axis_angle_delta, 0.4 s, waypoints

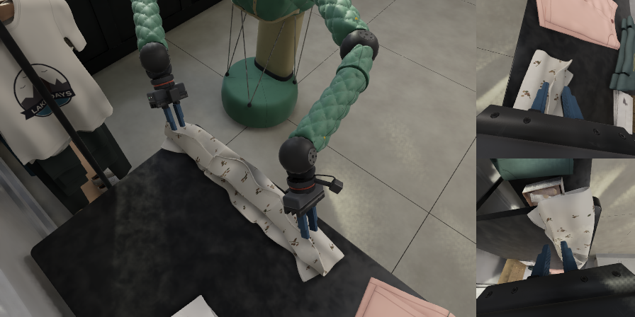R 958 397 910, 24 57 -79, -97 7 -24, 21. L 959 905 908, 29 56 -78, 95 -8 30, 27. Camera 1303 955 1680, -41 -36 -84, -67 74 2

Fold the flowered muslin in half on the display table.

right position: -1.5 2.2 0.1; rotation: 0.24 0.53 -0.81 14.8; gripper: 1.2
left position: -0.8 1.7 -0.1; rotation: 0.23 0.51 -0.83 15.9; gripper: 1.5
